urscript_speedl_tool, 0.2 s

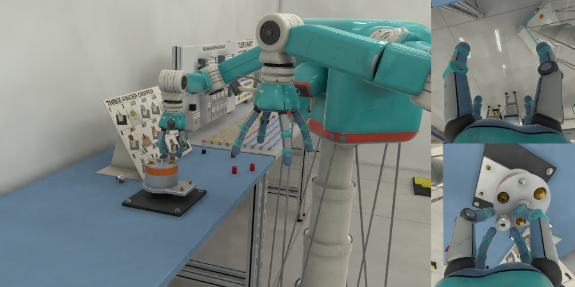R -118 391 1319, 0 100 -1, -73 1 68, 41, tips 0 -27 123, 27 0 123, 0 27 123, -27 0 123. L 117 232 826, 0 100 0, -22 0 97, 126, tips 0 73 123, 73 0 123, 0 -73 123, -73 0 123. Base. Camera 536, 1 26 96, 100 -3 0

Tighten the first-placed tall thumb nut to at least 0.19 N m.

speedl(in_tool([0.000, 0.000, 0.000, 0.00, 0.00, 0.00]), a=5) # right
rq_move(176) # right
set_thumb([0.000, 0.010, 0.000]) # right
set_index([-0.010, 0.000, 0.000]) # right
set_middle([0.000, -0.008, 0.000]) # right
set_ring([0.012, 0.000, 0.004]) # right
speedl(in_tool([0.000, 0.000, 0.000, 0.00, 0.00, 0.00]), a=5) # left
rq_move(0) # left
set_thumb([0.000, 0.000, 0.000]) # left
set_index([0.000, 0.000, 0.000]) # left
set_middle([0.000, 0.000, 0.000]) # left
set_ring([0.000, 0.000, 0.000]) # left
set_base([0.000, 0.000, 0.00])
